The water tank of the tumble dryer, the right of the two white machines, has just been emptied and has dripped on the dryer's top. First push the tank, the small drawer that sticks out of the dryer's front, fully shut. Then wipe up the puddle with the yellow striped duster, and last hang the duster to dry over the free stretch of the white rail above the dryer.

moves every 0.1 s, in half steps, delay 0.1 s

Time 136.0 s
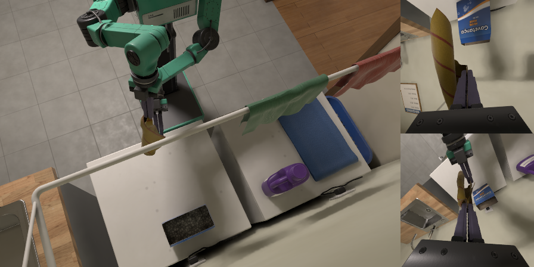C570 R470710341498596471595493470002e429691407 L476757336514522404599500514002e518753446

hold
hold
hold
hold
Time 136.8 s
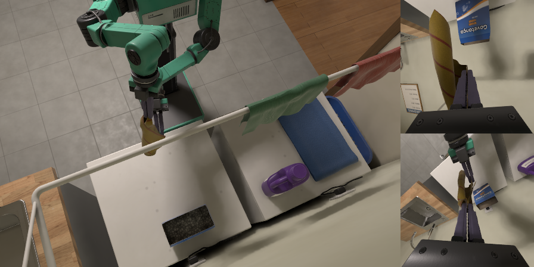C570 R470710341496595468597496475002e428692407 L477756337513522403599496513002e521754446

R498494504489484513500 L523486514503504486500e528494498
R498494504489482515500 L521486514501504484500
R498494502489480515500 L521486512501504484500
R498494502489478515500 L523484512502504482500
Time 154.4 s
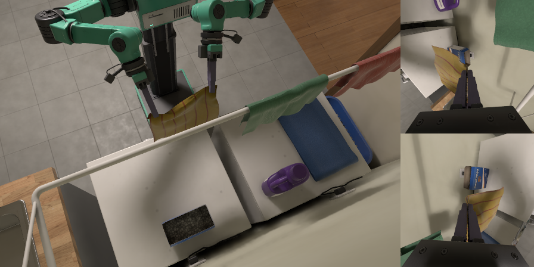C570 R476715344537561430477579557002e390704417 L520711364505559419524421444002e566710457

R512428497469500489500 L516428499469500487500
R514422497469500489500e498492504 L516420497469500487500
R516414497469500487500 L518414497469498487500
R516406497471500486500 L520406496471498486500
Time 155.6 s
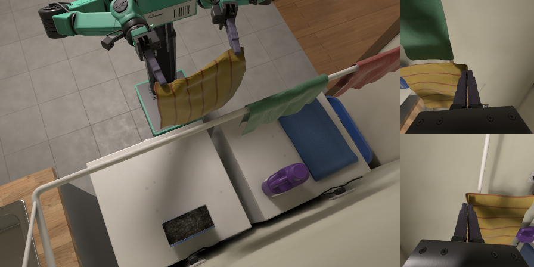C570 R486656340544497410502600497002e399695415 L531651359517497402499400503002e563698459

R518400495473502488500 L518402497473498488500
R518402497473500488500 L518402497471498488500
R516402497473500488500 L520400496471498488500
R514414497475500490500 L516414499475498490500
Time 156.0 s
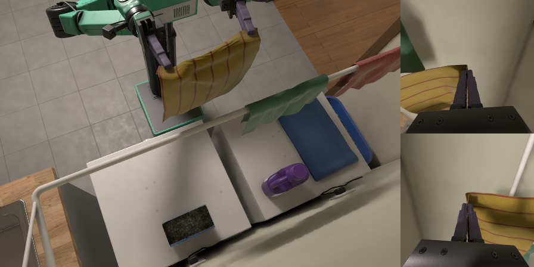C570 R489635338542476413510597478002e407691412 L535630357517476404490403522002e558694457

R510430499479500492500e534486495 L510432501479500494500
R506458501488500495500 L506458501486500497500
R500482504 L502482504
hold
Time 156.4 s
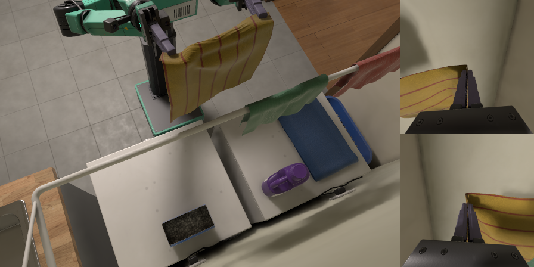C570 R491625337541466415513594469002e411688412 L536620357517466407487406532002e555692456

hold
R500500502498502500500
L500498504
hold
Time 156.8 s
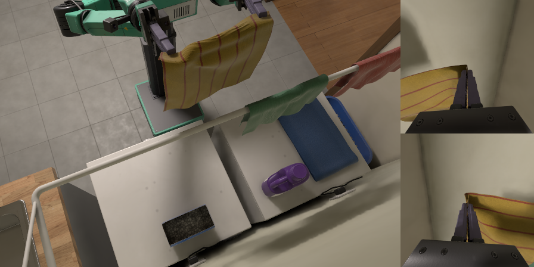C570 R491625337541466415513594468002e412689412 L536620357517466407487406532002e555692456

hold
hold
hold
hold
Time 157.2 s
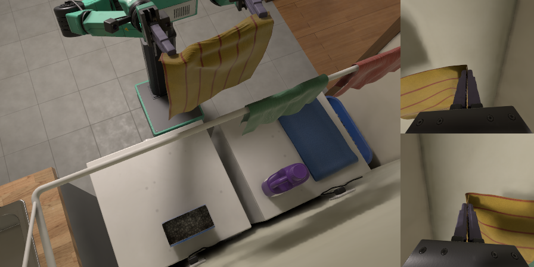C570 R491625337541466415513594468002e412689412 L536620357517466407487406532002e555692456

hold
hold
hold
hold
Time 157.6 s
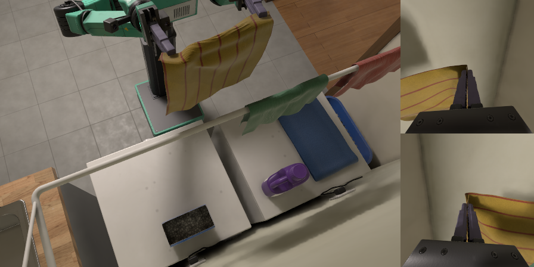C570 R491625337541466415513594468002e412689412 L536620357517466407487406532002e555692456

hold
hold
hold
hold
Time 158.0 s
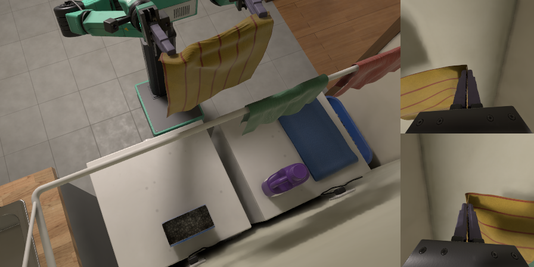C570 R491625337541466415513594468002e412689412 L536620357517466407487406532002e555692456

hold
hold
hold
hold
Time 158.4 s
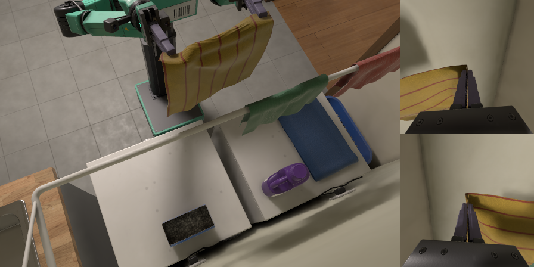C570 R491625337541466415513594468002e412689412 L536620357517466407487406532002e555692456

hold
hold
hold
hold
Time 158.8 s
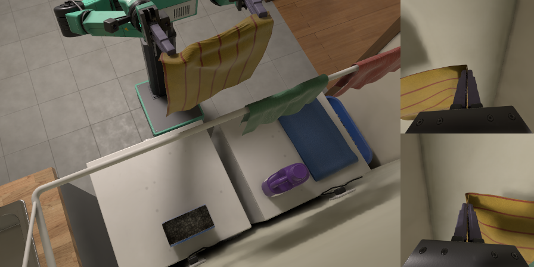C570 R491625337541466415513594468002e412689412 L536620357517466407487406532002e555692456

hold
hold
hold
hold
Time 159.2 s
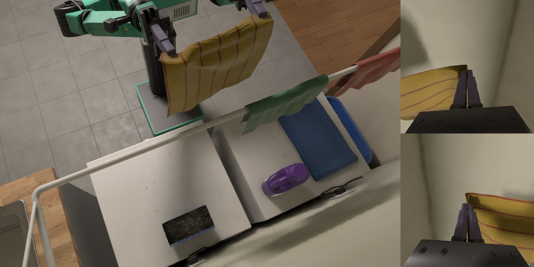C570 R491625337541466415513594468002e412689412 L536620357517466407487406532002e555692456

hold
hold
hold
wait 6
R504496502 L504496504
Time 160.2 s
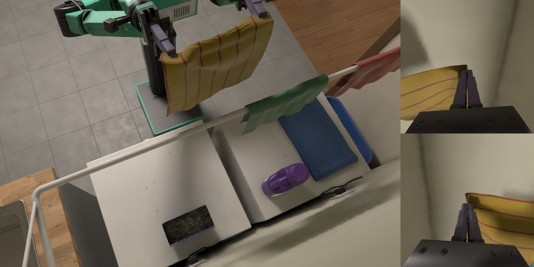C570 R491625337541466415513594468002e412689412 L536620357517466407487406532002e555692456

R523486488496498498500 L523488492496498498500
R546478472492498497500 L542478478492496497500
R559476457490498497500 L555476467490496497500
R562482449490498497500 L559480461490496499500
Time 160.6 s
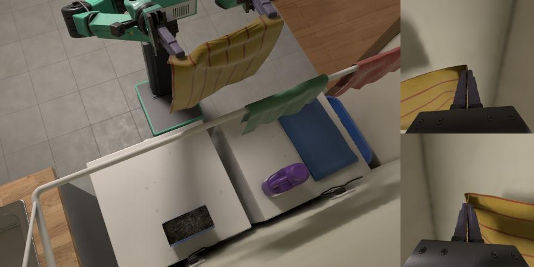C570 R499621331541461417515592464002e423688409 L543616352518462409485408536002e552692454

R555490443490498497500 L550488456490496499500
R543500440492498497500 L536498453492498499500
R528518448498498498500 L523516458
R514534457502500502500 L513532463502500500500
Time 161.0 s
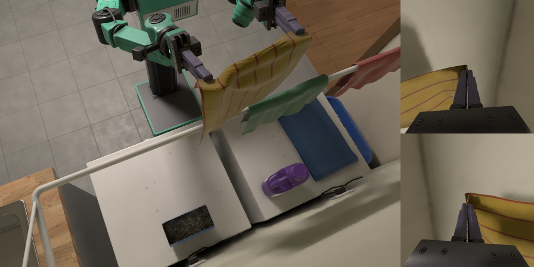C570 R510622317542458420517590461002e443691408 L553617341519458411484410540002e542692449

R501544466506502501500 L503544470506500501500
R488552475508504501500 L494552474508502503500
R476554480508504501500 L484556475510504503500
R466552483508504501500 L472552476508506501500
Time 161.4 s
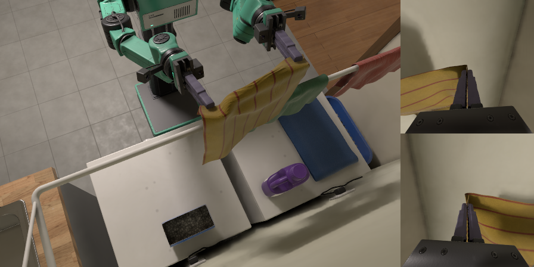C570 R509633310541462417515593465002e443696406 L552627333518463409486407535002e538695446

R464548483508504501500 L470548478508506501500
R469540487508504501500 L472540482506504501500
R482522496 L485524493504502500500
hold
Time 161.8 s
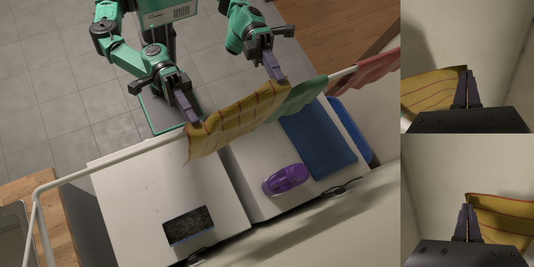C570 R502641306539467414513594470002e435699404 L547636327516468407487406531002e537698444

L505500512
hold
hold
hold
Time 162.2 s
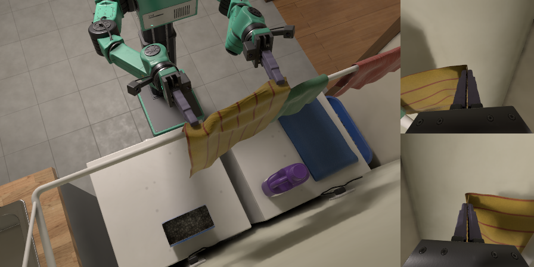C570 R503641306540467414513594470002e435699404 L547636328516468407487406530002e538698444

hold
L497500506
L497500510
hold
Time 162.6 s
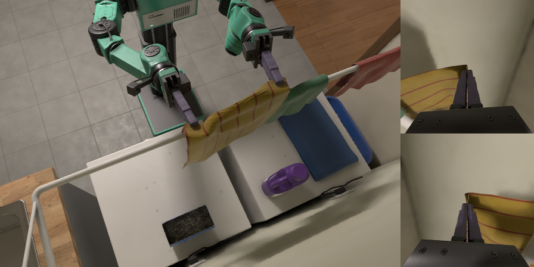C570 R502641306540467414513594470002e435699404 L547636328515468407487406530002e538698445

hold
L501500508
hold
hold
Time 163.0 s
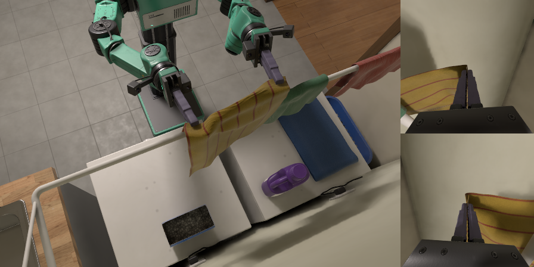C570 R503641306540467414513594470002e435699404 L547636328516468407487406530002e539698445

hold
hold
hold
hold
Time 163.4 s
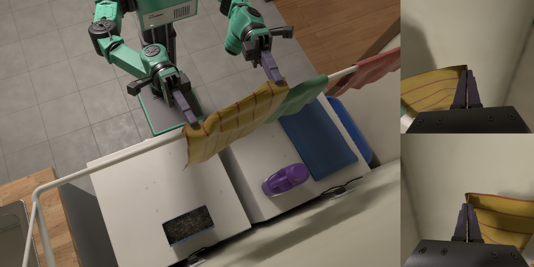C570 R503641306540467414513594470002e435699404 L547636328516468407487406530002e539698445

hold
hold
hold
hold
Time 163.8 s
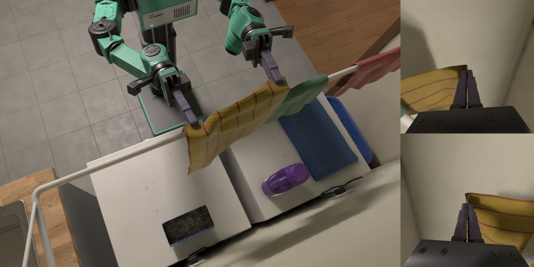C570 R503641306540467414513594470002e435699404 L547636328516468407487406530002e539698445

hold
hold
hold
hold
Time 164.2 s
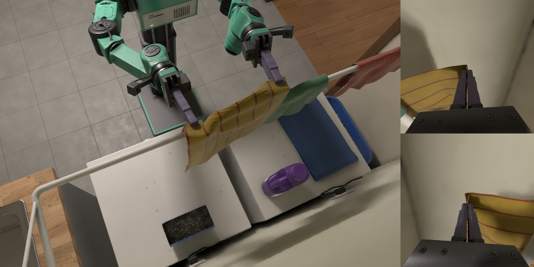C570 R503641306540467414513594470002e435699404 L547636328516468407487406530002e539698445

hold
hold
hold
hold
hold
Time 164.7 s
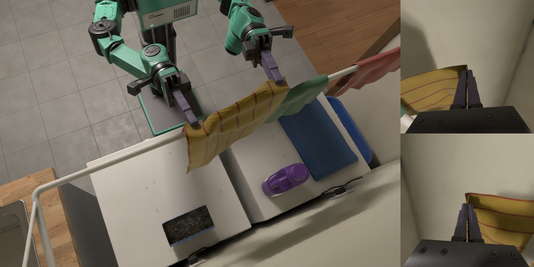C570 R503641306540467414513594470002e435699404 L547636328516468407487406530002e539698445

hold
R474508500502502502500e480498500 L478512500502502502500
R449518494504504502500e458500500 L455528492506506501500
R433524488506502501500 L437534485506506500500e481508492
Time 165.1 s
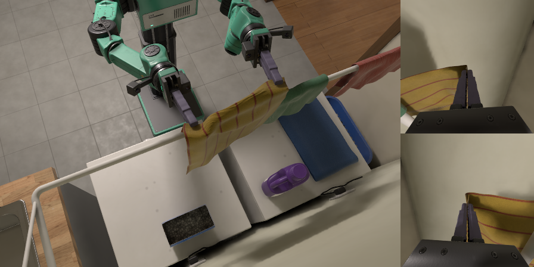C570 R500643306539468414512595470002e429698404 L544638327515469406488405529002e538699444

R429524488506502501500 L435536485506506500500
R433528496506504501500 L439540493506506501500
R442530505508504501500 L446546502508506501500
R459532519506500503500 L461548517506502501500
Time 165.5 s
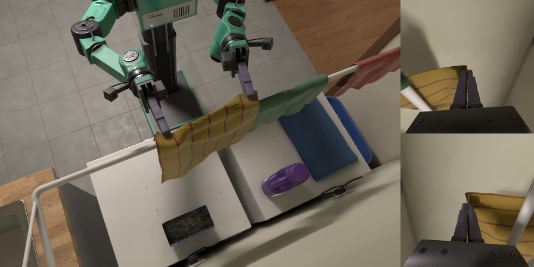C570 R485649303537473411511596475002e416700404 L530647323510474404490404525002e538702443

R471534533506496503500 L473548532506500503500
R477536536506496503500 L479550540506500503500
R479538536506496503500 L481554538506498503500
R484544525508498505500 L484558527508498503500
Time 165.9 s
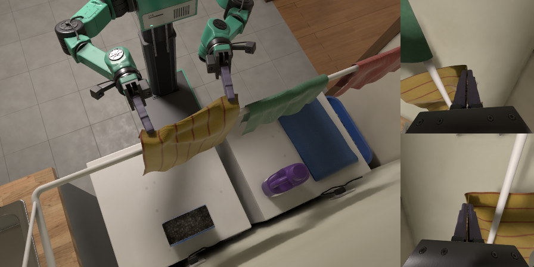C570 R478657309540478411509597480002e404704408 L523658329511479403491403521002e547710444

R491548515508498505500 L491560515510498505500
R499548508510498505500 L499562506510498505500
R502550504510498505500 L502562504510498505500e514520505
R504546504508500505500 L502556504508498503500
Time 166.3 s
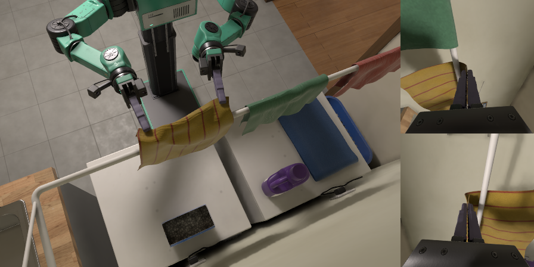C570 R476668312542485411506599486002e399706410 L521672331513486402495401514002e550715445

R504542504508500503500 L504550504508498503500
R502540504508500503500 L502546504508500503500
R502540502508500503500 L500546504508500503500
R502538502506500503500 L502544502508500503500
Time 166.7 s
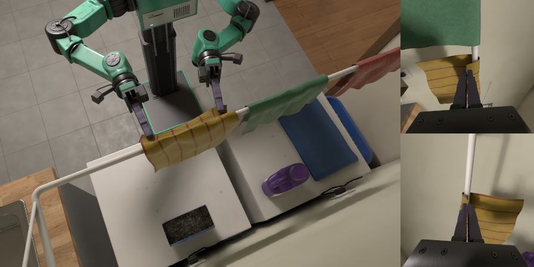C570 R476678311543492410503600493002e397708410 L521683331514492401497400508002e552719445

R502534502506500503500 L502540502506500503500
R502520502 L502524502504500502500
hold
R502498506
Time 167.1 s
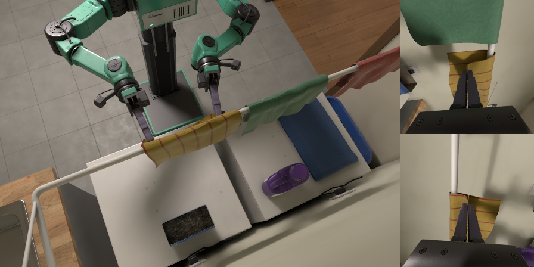C570 R476684311543496410502600496002e397709410 L521690331514496401499400504002e552722445

hold
hold
hold
R502496504 L504498504
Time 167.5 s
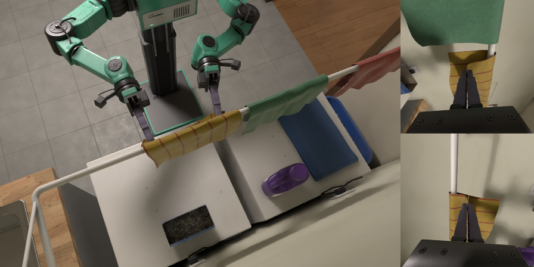C570 R476684311543496410502600496002e397709410 L521690331514496401499400504002e552721445

R502494504 L506498503
hold
hold
hold
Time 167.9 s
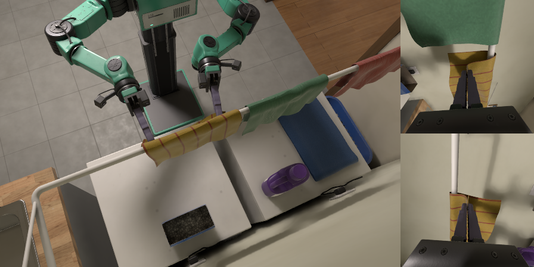C570 R477683311543496410502600496002e397709410 L522690331514496401499400504002e553722446

hold
hold
R500498504
hold
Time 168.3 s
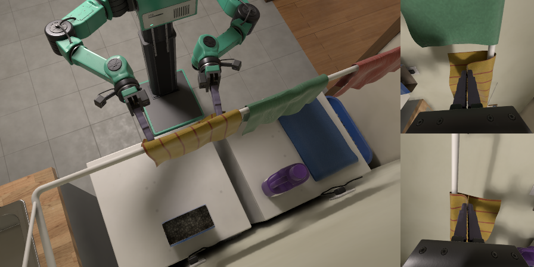C570 R477683311543496410502600496002e397709410 L522690331514496401499400504002e553722446

R500504504
R502522504 L502500504
R502532504
R500520502 L502500502
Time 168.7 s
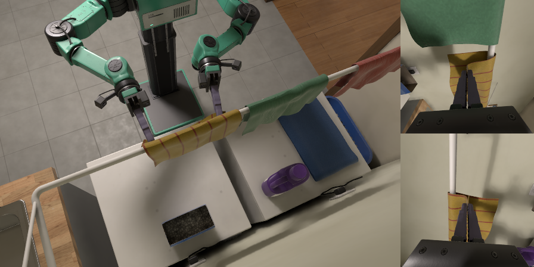C570 R477687311543496410502600496002e396711410 L522690331514496401499400504002e552722446

hold
R500498504
hold
hold
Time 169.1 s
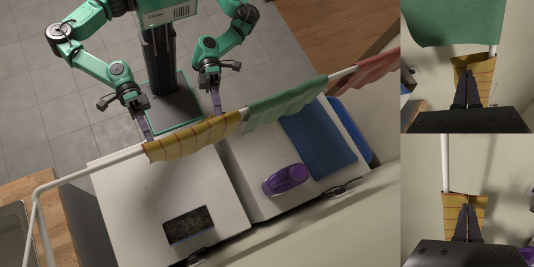C570 R477689311543496410502600496002e396712410 L522690330514496401499400504002e552722445

R502498504
hold
hold
hold
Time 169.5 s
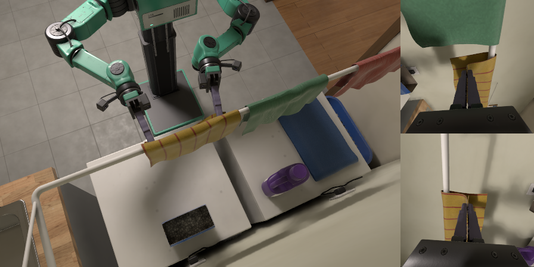C570 R477689311543496410502600496002e396712410 L522690331514496401499400504002e552722445

hold
L500498506
hold
hold
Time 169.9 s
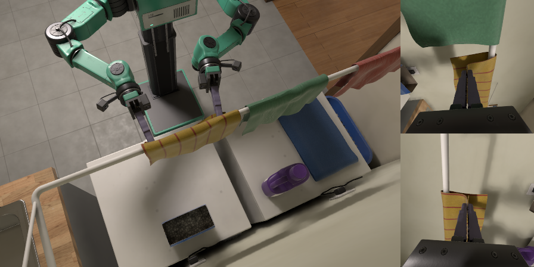C570 R477689311543496410502600496002e396712410 L522690331514496401499400504002e552722445

hold
hold
hold
R500498504500500500510
R500498504500500500507
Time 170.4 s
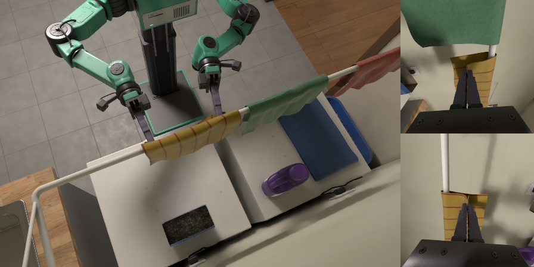C570 R477689311543496410502600496002e396712410 L522690331514496401499400504002e552722445

hold
hold
hold
R502496506500500500497
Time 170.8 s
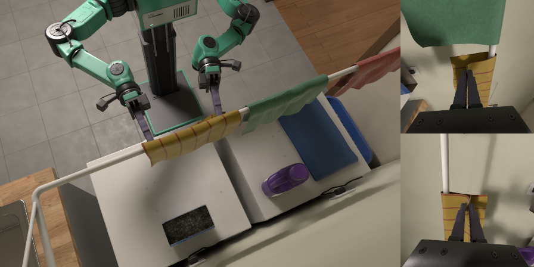C570 R476689311543496410502600496009e396712410 L522690331514496401499400504002e552722445

hold
R502498504500500500506
R502498504
hold
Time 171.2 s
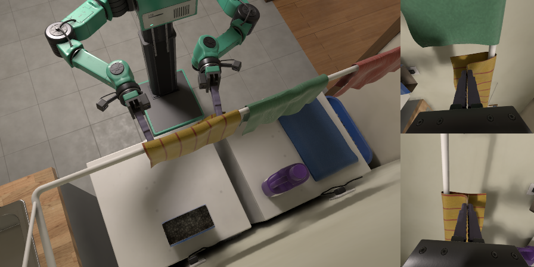C570 R477689311543496410502600497008e396712410 L522690331514496401499400504002e552722445

R500496504500500500507
Re504492500
R500498504500500500506
hold
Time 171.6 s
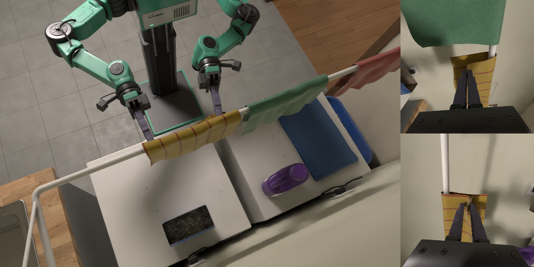C570 R476689311543496410502600497020e396711411 L522691331514496401499400504002e552722445

R502498506500500500506
hold
hold
hold
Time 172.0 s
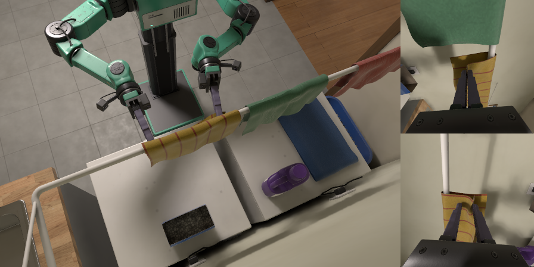C570 R477689311543496410502600497027e396711411 L522690331514496401499400504002e552722445

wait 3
R501498508500500500504
R499498510500500500508
R497496514
R495496516498500502504
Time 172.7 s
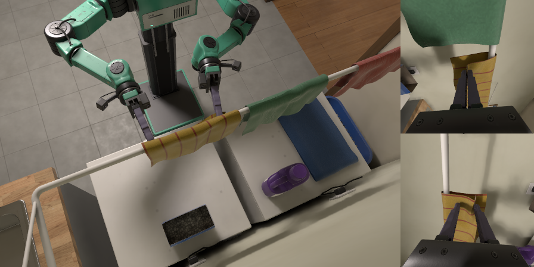C570 R476689312543496410502600497035e395711411 L522690331514496401499400504002e552722445

R495496516
R498498518500500500504
R497498516
R497498516
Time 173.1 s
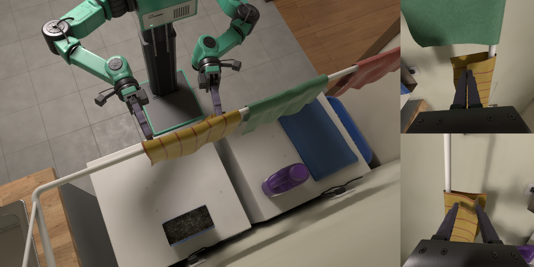C570 R475689315543496410501600496042e393711413 L522690331514496401499400504002e552722445

hold
hold
hold
hold
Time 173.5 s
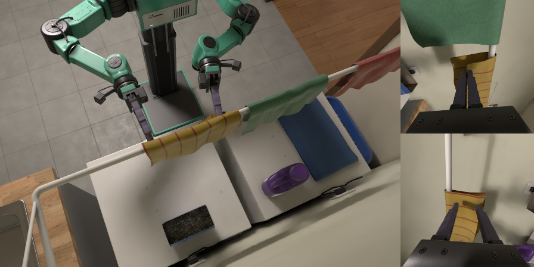C570 R474689316543496410501600497042e392712413 L522690331514496401499400504002e552722445

hold
hold
hold
hold
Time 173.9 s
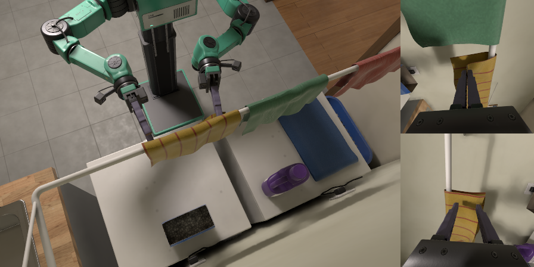C570 R475689316543496410501600497042e392712413 L522690331514496401499400504002e552722445

hold
hold
hold
hold
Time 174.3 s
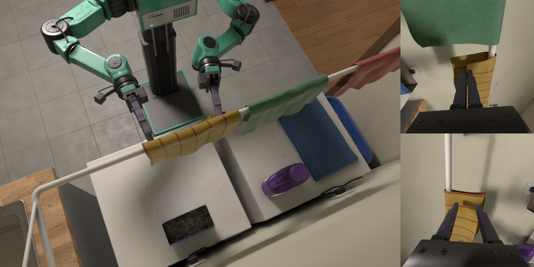C570 R475689316543496410501600497042e392712413 L522690331514496401499400504002e552722445

hold
hold
hold
hold
